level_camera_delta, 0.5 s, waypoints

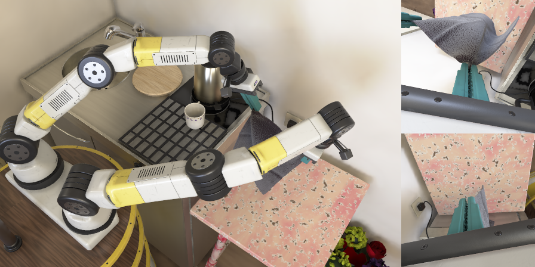R 320 1019 735, -5 97 24, -55 18 -82, 3. L 163 921 870, 44 90 3, -73 34 59, 4. Camera 2089, -1 77 64, 100 1 0

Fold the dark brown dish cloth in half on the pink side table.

R551480523492507472497 L531522531483462488496
